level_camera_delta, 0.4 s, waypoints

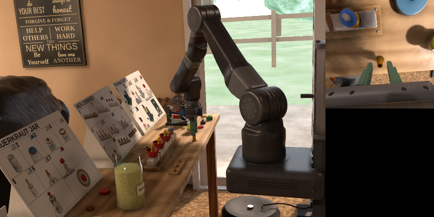R 107 562 1877, 0 100 0, 25 0 97, 34. Base. Camera 1409, -2 23 97, 100 7 0

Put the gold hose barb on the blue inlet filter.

R500518499500500500500
